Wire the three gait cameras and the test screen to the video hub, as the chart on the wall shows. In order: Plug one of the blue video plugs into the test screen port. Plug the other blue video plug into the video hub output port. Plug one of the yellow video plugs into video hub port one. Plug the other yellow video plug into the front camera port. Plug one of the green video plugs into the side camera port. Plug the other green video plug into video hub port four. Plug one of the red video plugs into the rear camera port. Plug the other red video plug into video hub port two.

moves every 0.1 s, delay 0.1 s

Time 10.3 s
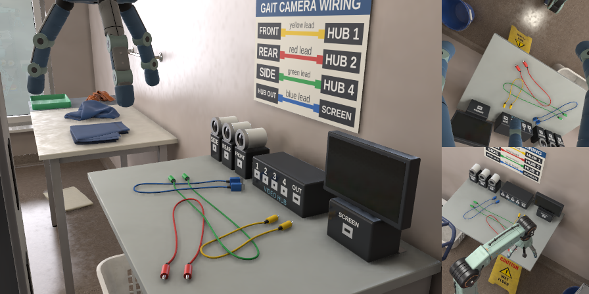C517 R472519368500600500452500587142t500418647i571541647m429541647e386461356

hold
B500502500
B502506500
B503511500
B505517500
B506523500
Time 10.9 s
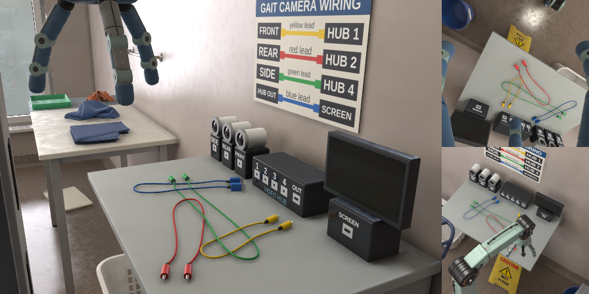C517 R471519372500600500452500587142t500418647i571541647m429541647e385461361

B507527500
B508530500
B509533500
B509535500
B509536500
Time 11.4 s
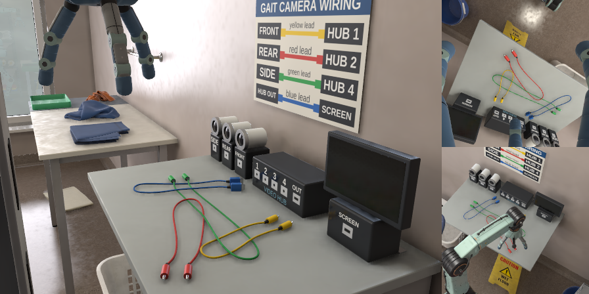C517 R467519389500600500452500587142t500418647i571541647m429541647e381461378

B509536500
B509535500
B509532500
B508529500
B507526500
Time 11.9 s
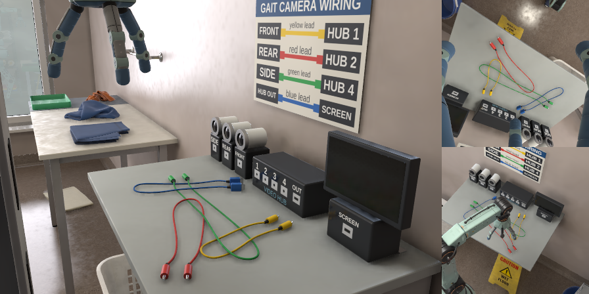C517 R462519408500600500452500587142t500418647i571541647m429541647e376461396

B506521500
B504516500
B503511500
hold
hold
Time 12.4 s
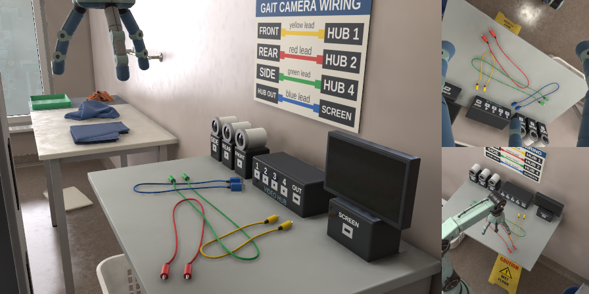C517 R460519416500600500452500587142t500418647i571541647m429541647e374461404

hold
hold
hold
hold
R502501502
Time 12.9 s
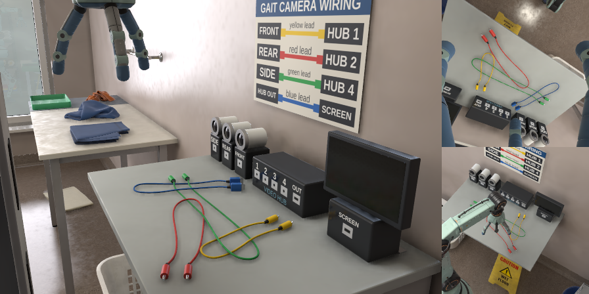C517 R460519415500600500452500587142t500418647i571541647m429541647e374461403

R506503508503502498500
R512506518506504496500
R519509530509506495500
R526512542513509493500
R530513552517513492500
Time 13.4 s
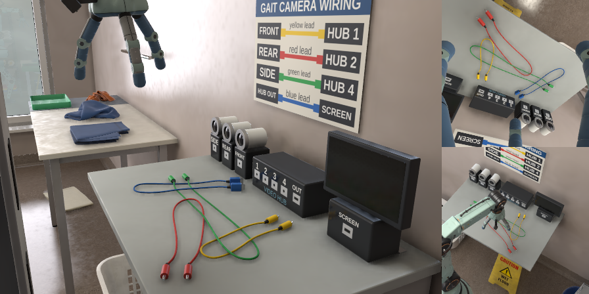C517 R469523428508599512459492591142t500418647i571541647m429541647e378462404

R533512563521517492500
R535510571525520494500
R536507576529524496500
R536505579532528498500
R534503577534532501500
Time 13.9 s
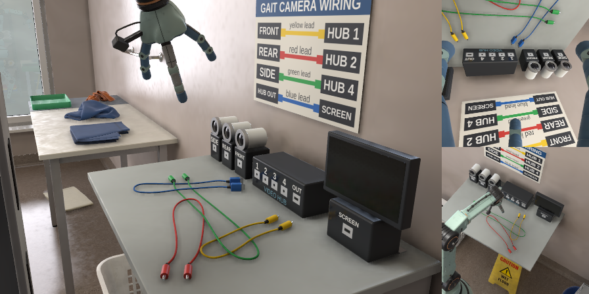C517 R487528468528583548495452587142t500418647i571541647m429541647e389464408

R532503572536535505500
R530505565537538509500
R528509556536540512500
R524515545534541514500
R519521533532542515500
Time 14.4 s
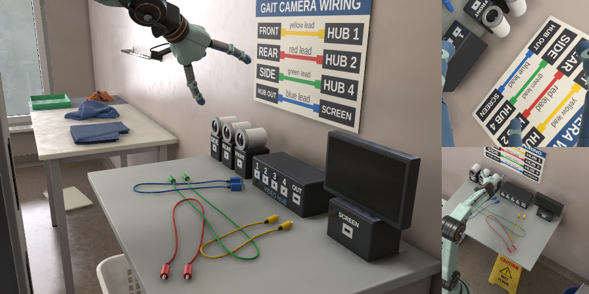C517 R504531501556555561553419525142t500418647i571541647m429541647e400468417

R512526522529541515500
R506531513526540515500
R500535505523539515500
R494536498518536512500
R488537493515534510500
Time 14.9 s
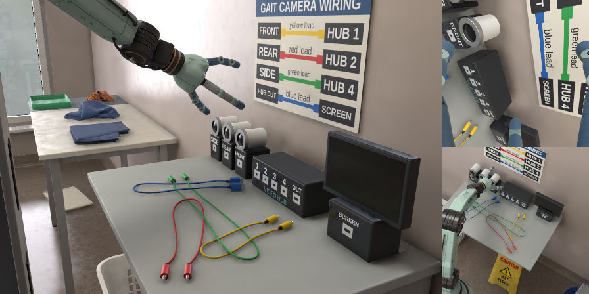C517 R507549506578552535562442447142t500418647i571541647m429541647e405474429

R485534490512530508500
R484528489508525506500
R485523490505520504500
R487517492504515503500
R491512494502510502500
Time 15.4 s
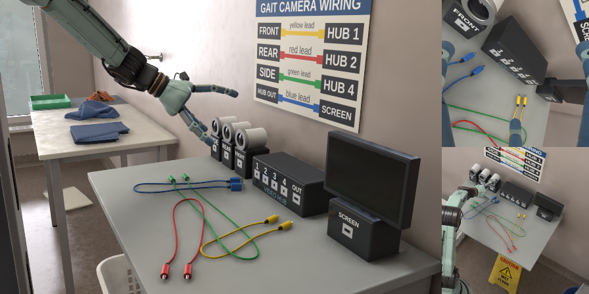C517 R499563500582557508537458417142t500418647i571541647m429541647e406477437

R496505497
R499501499500501500500
R500500500500501500500
hold
hold
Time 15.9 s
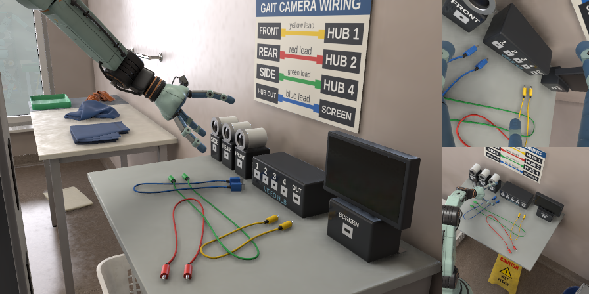C517 R498564499582557504533459415142t500418647i571541647m429541647e406478439

R501501500t500512500i490494500m510494500
R501502500
R502503500t500510499i491495499m509495499
R503505501t500507499i491495499m509495499
R504507501t500506500i490494500m510494500
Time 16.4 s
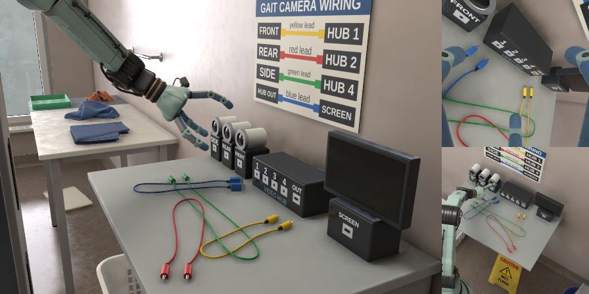C517 R499566499582557504533459415119t500432646i558534647m442534647e406479439

R505509500t500506500i489494500m511494500
R506509499t500506500i489494500m511494500
R505508499t500507500i490494500m510494500
R504509500t500508500i490494500m510494500
R504509501t500508500i490494500m510494500
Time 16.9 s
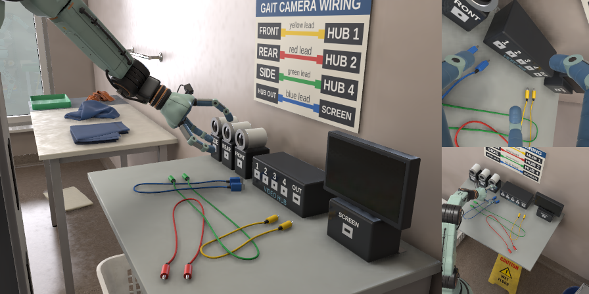C517 R501571499582557504533459415088t500443646i542524647m458524647e409481441

R505509501t500509500i490494500m510494500
R506510500t500509500i490494500m510494500
R506510500t500511500i490494500m510494500
R505509500t500512500i496498500m504498500
R504508500t500512500i496498500m504498500
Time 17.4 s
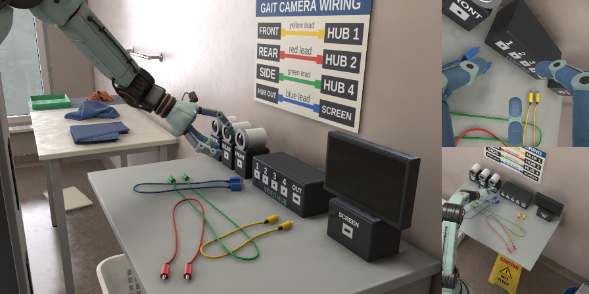C517 R504576499582557504533459415056t500458647i529516647m471516647e412484444

R504508500t500512500i496498500m504498500
R505508500t500502500i495497499m505497499
R505508500t500509497i485491494m515491494
R506509500t500504499i496498499m504498499
R506509500t500512497i490494496m510494496
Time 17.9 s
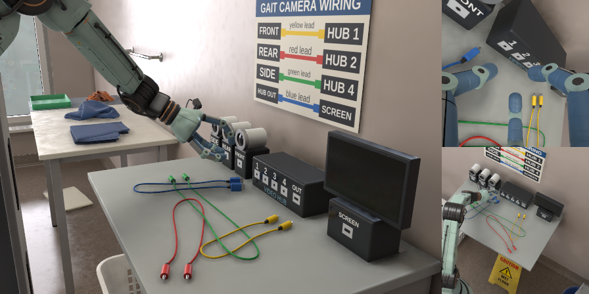C517 R507580499582557504533459415030t500472645i518510643m482510643e415487446

R506509501t500499501i504502502m496502502
R505509501t500497502i507504503m493504503
R505509501
R505509500
R506509500
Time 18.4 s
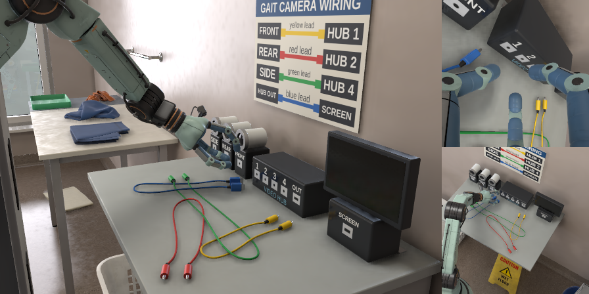C517 R510585499582557504533459415041t500471647i524514647m476514647e418490448

R506509500
R505509500
R504510500
R504509500
R505508500
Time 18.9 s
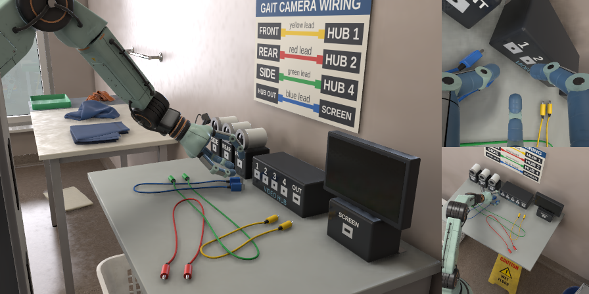C517 R512590500582557504533459415042t500471647i525514647m475514647e420494449

R505507499
R504505499
R502503500
hold
R500501500
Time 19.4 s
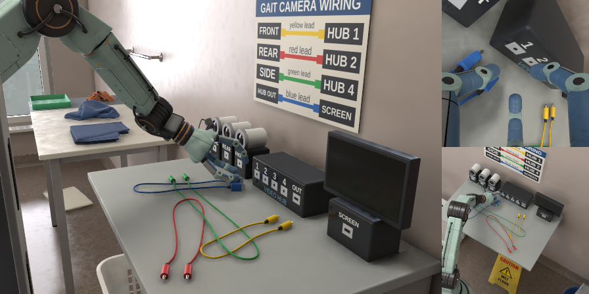C517 R514593499582557504533459415042t500471647i525514647m475514647e422496450

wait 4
R500501500
R500503499
R500504499
R500505499
R499505499
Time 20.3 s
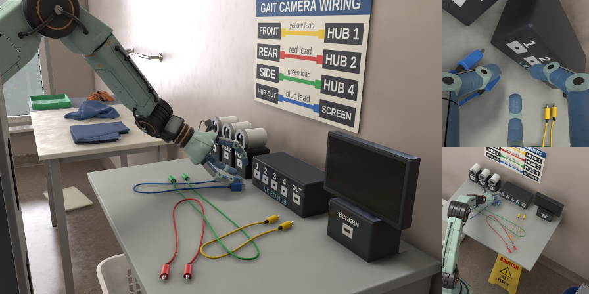C517 R514594499582557504533459415042t500471647i525514647m475514647e422497450

R499506499
R500505499
R500505499
R500506499
R500507499
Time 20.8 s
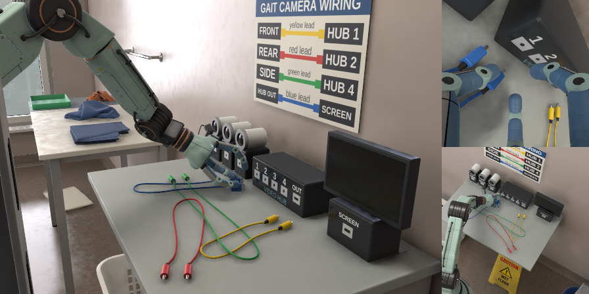C517 R514597498582557504533459415042t500471647i525514647m475514647e423498451

R501506499
R501506500
R500506500
R499505498
R499503497
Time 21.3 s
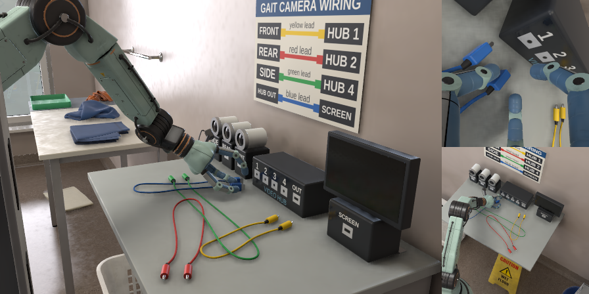C517 R514600498582557504533459415042t500471647i525514647m475514647e424500452

R500500496
R501497495
R500497495
R500498495
R500499495
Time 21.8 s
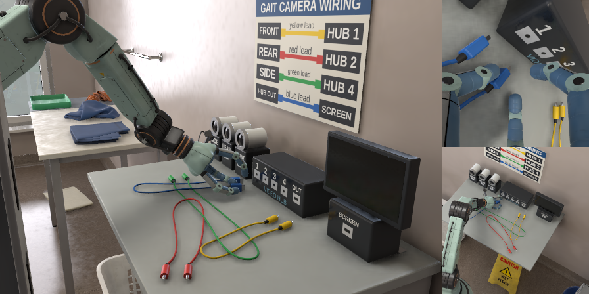C517 R514600496582557504533459415042t500471647i525514647m475514647e424499451

R500499496
R500499497
hold
hold
R500500500
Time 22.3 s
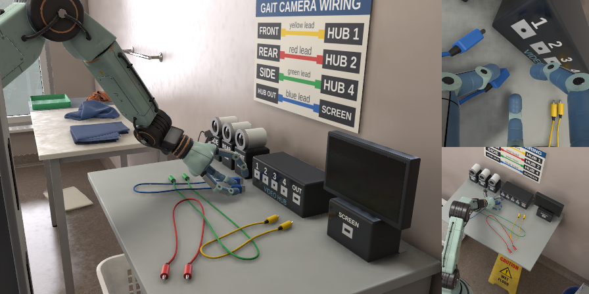C517 R514600494582557504533459415042t500471647i525514647m475514647e424498450

hold
hold
hold
R500499500
R500497499500501500500
R500496499500502500500
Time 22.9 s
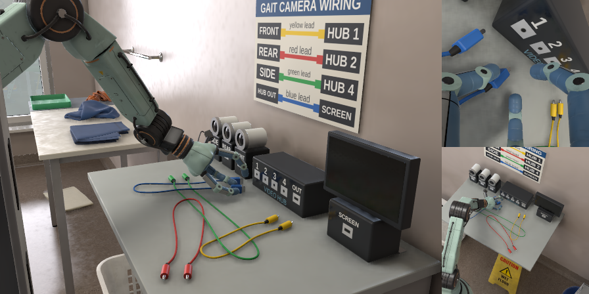C517 R514599494582557504533459415042t500471647i525514647m475514647e424498450

R500496500
R500497499500501500500
R500497497
R501498496
R500499496
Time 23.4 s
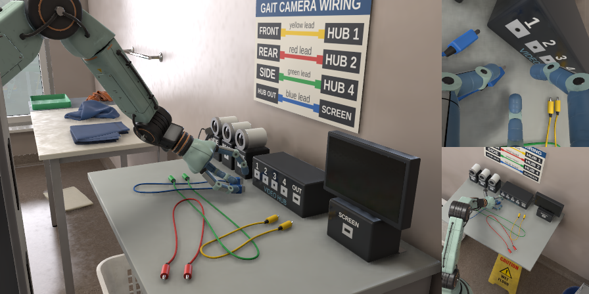C517 R514597493582557502531459414042t500471647i525514647m475514647e424496449

R499500496
R499501496
R500501496
R501502498
R500503500
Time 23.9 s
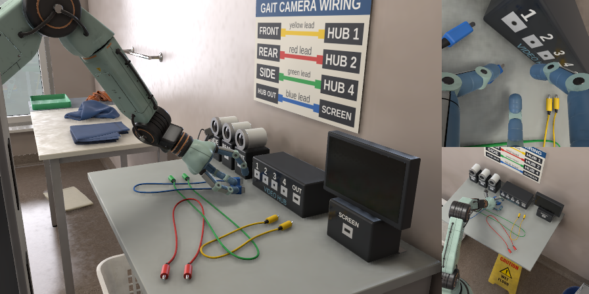C517 R514597491582557502531459414042t500471647i525514647m475514647e424496448

R500503502
R500502504
R500501505
R500501506
R500500506
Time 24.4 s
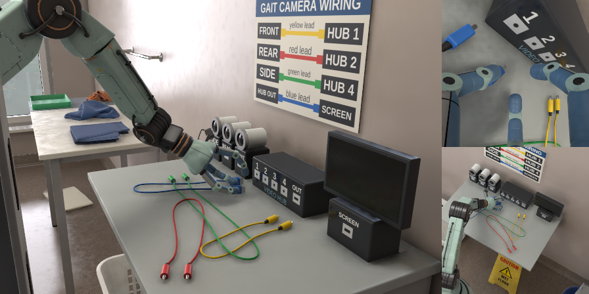C517 R514598493582557502531459414041t500472646i525514647m475514647e424497449

R500500505
R500500504
R500501504
R500502505
R500502505
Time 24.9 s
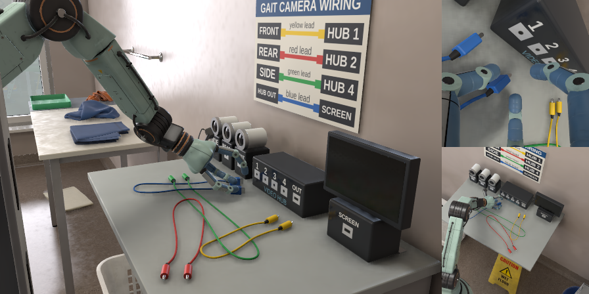C517 R514598495582557502531459414041t500471647i525514647m475514647e424498451

R500503504
R500503504
R500503504
R500502503
R500502502
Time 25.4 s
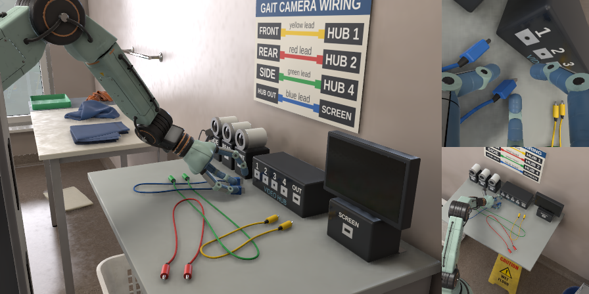C517 R514600498582557502531459414041t500471647i525514647m475514647e424500452

hold
R500501501
hold
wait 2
R500499500500501500500
R500498500500503500500
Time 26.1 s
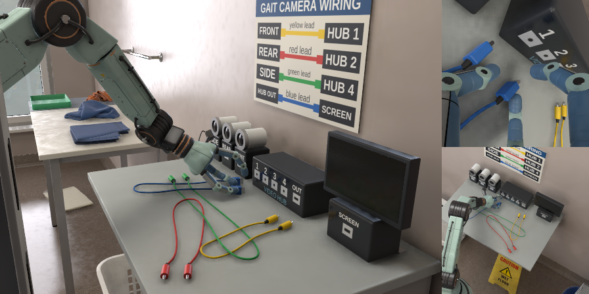C517 R514600498582557502531459414042t500471647i525514647m475514647e424500453

R500497499500505500500
R501495499500506500500
R501494500500505500500
R500495501500504500500
R500495503
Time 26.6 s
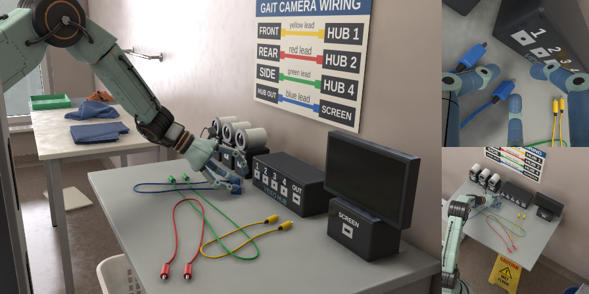C517 R514598498582557495524459412042t500471647i525514647m475514647e423501454

R500496506500501500500
R500498507
R501500508
R501502505
R500503501
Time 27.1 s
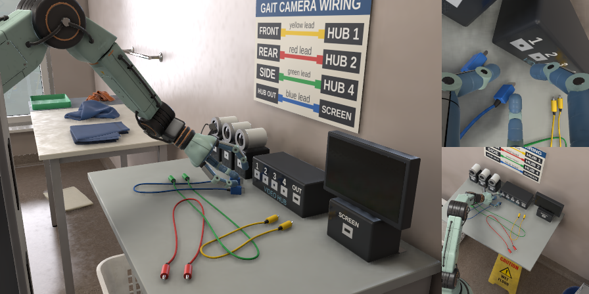C517 R514597501582557494522459412042t500471647i525514647m475514647e423502455

R500503499
hold
hold
Rm498500500
Rm497500500
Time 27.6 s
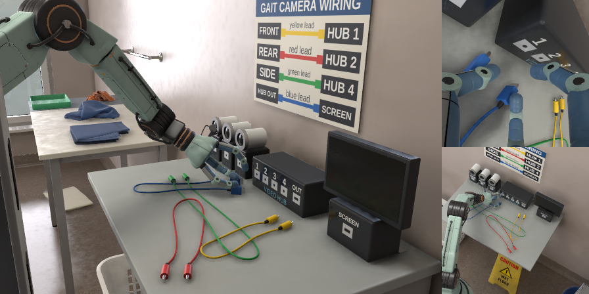C517 R514598501582557494522459412041t500471647i525514647m477515646e423502455

hold
hold
Rm497499501
R500501501m496499501
hold
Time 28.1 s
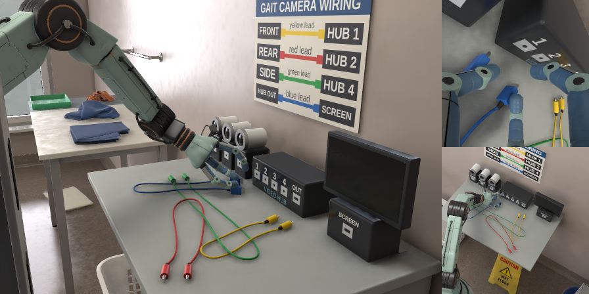C517 R514598501582557494522459412041t500471647i525514647m476515646e423502455

R500501500
R501500499
R501500498
R500500497m495499502
R500501497
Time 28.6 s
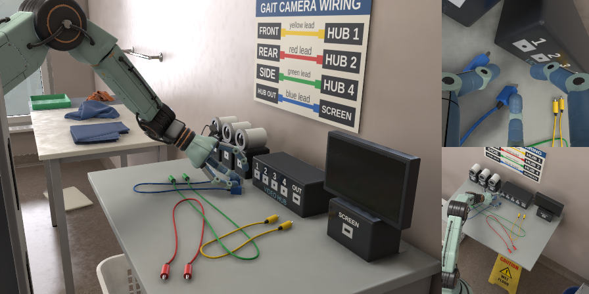C517 R514598500582557494522459412041t500471647i525514647m476514646e423502455

R500501496
R500501496
R501500496m494500501
R501501496
R500501497
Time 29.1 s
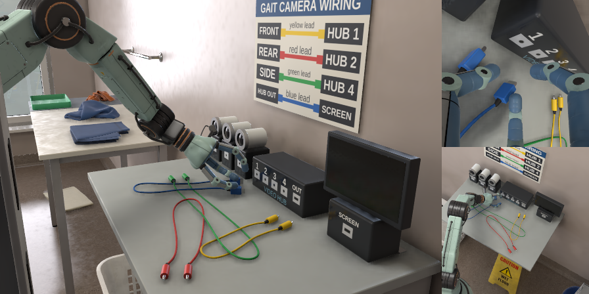C517 R514597498582557494522459412042t500471647i525514647m474515647e423501454

R500502497
R500502497
Rm499498500
R500500499m502500500
R500500499m504500499
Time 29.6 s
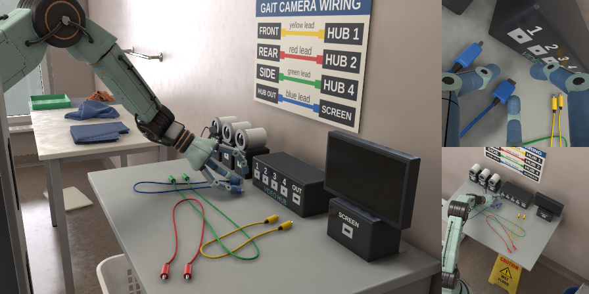C517 R514598497582557494522459412044t500471647i525514647m471514647e423501454

hold
hold
R499500500t500505500i496497500m505498500
R498499500499499500500i495497500
R498499501497498500500t500505500m505498500
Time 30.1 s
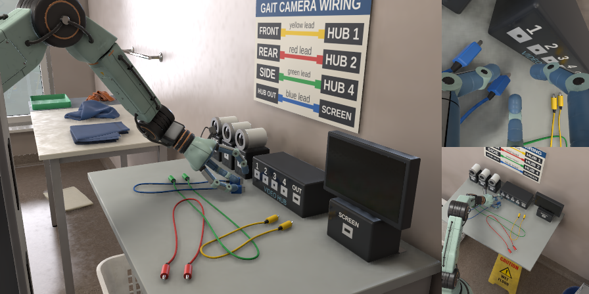C517 R514598497582557494522459412038t500473647i523513647m476514647e423500453

R497499501496498500500t500505500i496498500m505497500
R496499503495497500500t500504499i495498498m505497498
R496499504493497501500t500511496i486492494m513492494
R498500506491499501500t500504499i495497498m505497498
R500502507491500500500t500508497i491495496m509495496
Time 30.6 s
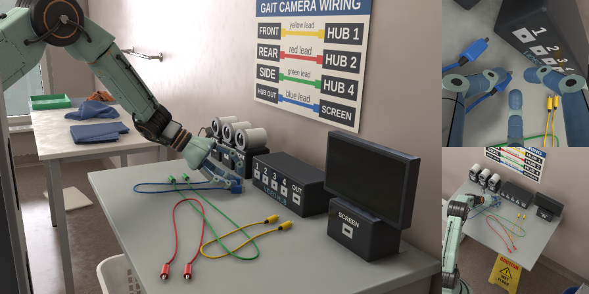C517 R512597498582557492527451417014t500484645i512507644m487507644e422501455

R501502507491500500500t500495502i507504503m494503503
R501501507491501500500
R500503506493501500500
R499504505496500500500
R500504503498500500500m499501501
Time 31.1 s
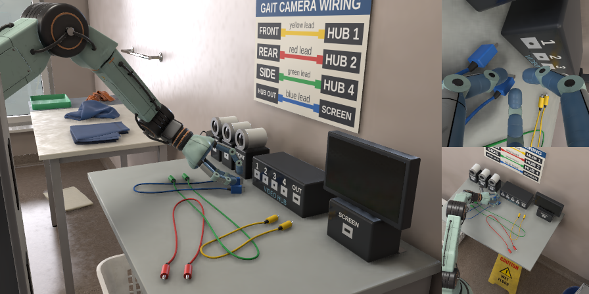C517 R513599501582555483526439425024t500480646i517510646m483509646e423507460

R500504501
R501503501
R501502501
hold
Rm498499500
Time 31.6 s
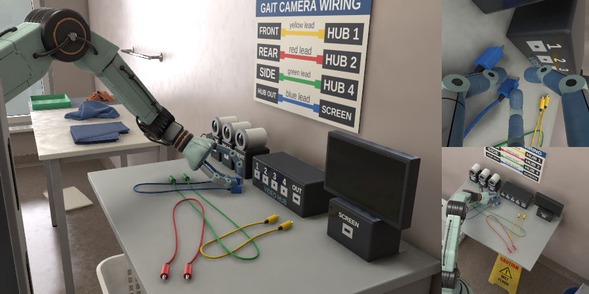C517 R513600502582555482526438426025t500480646i518510646m484511646e423508461

hold
R500501500
Rm497498501
hold
R499500499
R499500498
R500501497m496497501
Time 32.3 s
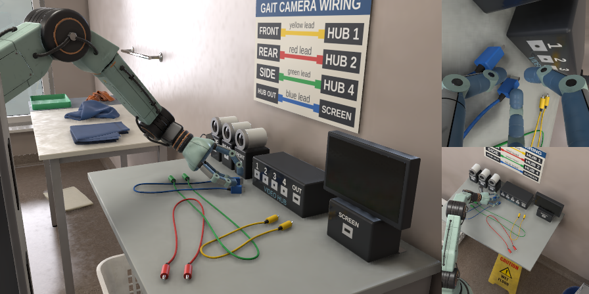C517 R512600502582555482526438426024t500480646i518510646m484511646e423508460

R501501496
R501500494m494498501
R501500494
R501501494m493499502
R500502495m493499502
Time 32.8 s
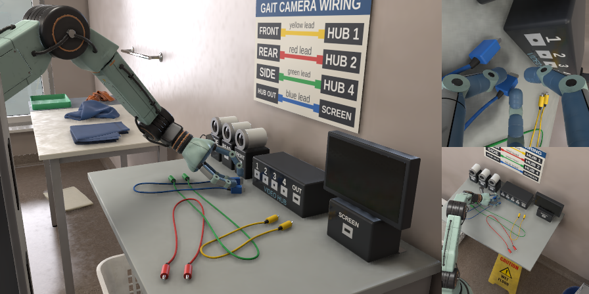C517 R513600499582555482526438426024t500480646i518510646m483511646e423506459

R500502495
R500503495
R500502496m498496500
R500502497501500500500
R500502498m503500499
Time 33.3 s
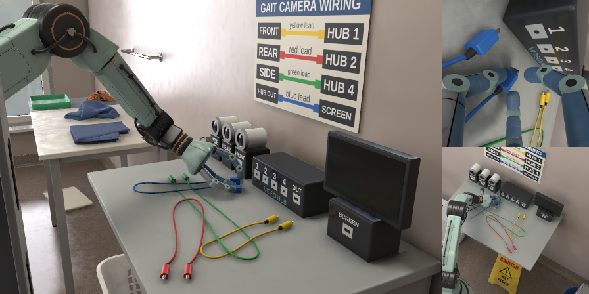C517 R513601497582555483526438426027t500480646i518510646m478508648e423506458

R500501499501500500500m504502499
R500501499m504502499
hold
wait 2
R500500500501500500500t500509500i492495500m509495500
R500500500501499500500t500503499i497498499m504498498
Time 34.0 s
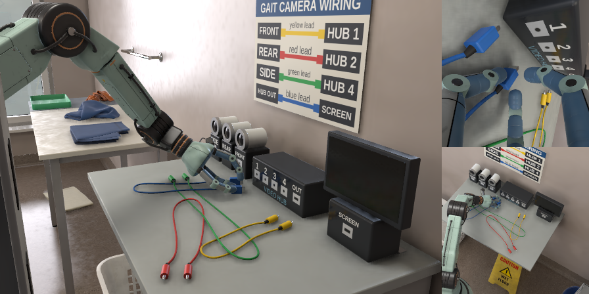C517 R513601496582555483526439425025t500480646i518510646m482510647e424505458

R500501500501499500500t500503500i497498500m503498500
R500501500502499500500i496498500m502499500
R500501500503498500500t500499501i497499501m498501501
R500501500503497500500i496498500
R500502500503498500500t500504499i497498498m504497498
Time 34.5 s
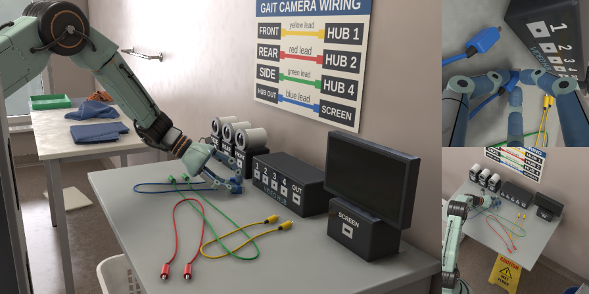C517 R512602496582556488528442424015t500484647i511507647m486508647e424504457

R501502500502499500500t500508497i494496496m510494496
R500501501502499500500t500505500i500500501m503498500
Rt500501500i500500501m500499500
Rt500504497i497498498m503495497
R500501500t500507496i491495495m508492494
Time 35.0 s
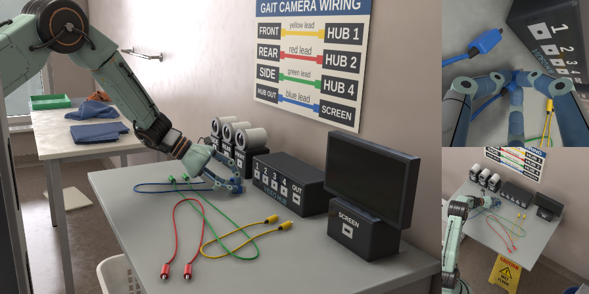C517 R513602497582556491530445422010t500486647i509505646m488508647e424504456

Rt500507496i492495495
Rt500508496m508493495
Rt500506497i496497497m506494496
R500499500501499500500t500505498i497498498m505495497
R500498499502499500500
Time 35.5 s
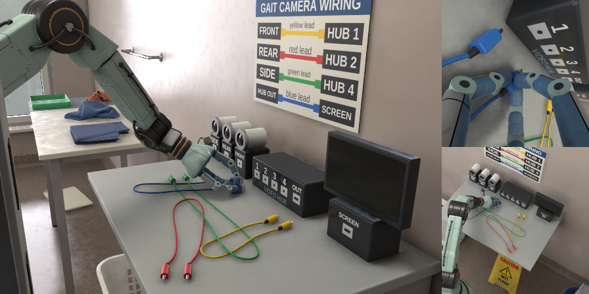C517 R513602497582556492530445422006t500487646i506503644m489507645e424503456

R500494498504499500500i497499499
R500491498507499500500i498499499m504494497
R500490497509498501500
R500490497511498501500
R499491496513498501500
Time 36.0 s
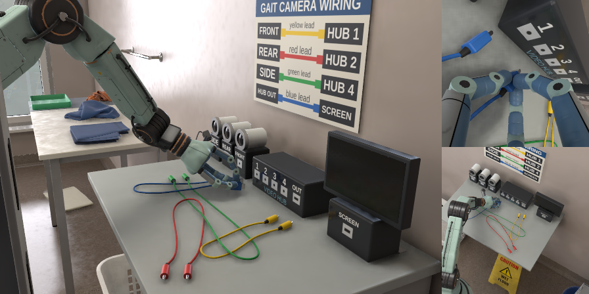C517 R513598496582557502532456416005t500486646i504502643m489507645e423498451

R499494496513498501500i498499499
R499495496513498501500
R499495497513498501500
R499496497514498501500m505493497
R499496497514498501500t500506497
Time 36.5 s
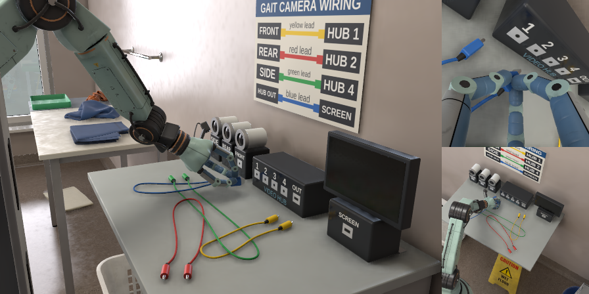C517 R512595494580556519536479409004t500486646i503502642m489507646e423492444

R499497496514498501500i499499499
R499497496515499501500m505493496
R499498497516499501500i498499499m506492496
R500498497516499501500
R500498497516499501500t500507497
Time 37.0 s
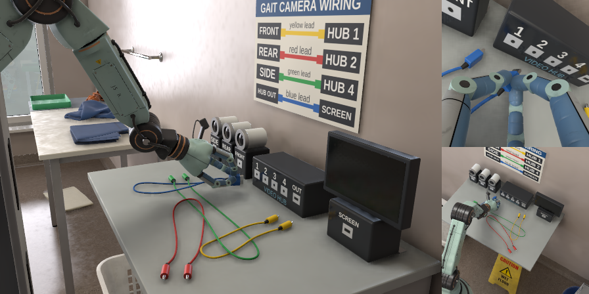C517 R511593493579550536538506408003t500487646i502501642m489507646e424490439

R500498497516499501500i498499499m506492495
R500499498516499502500m507491495
R500500498516499502500
R499500498514499502500
R499499498511499501500
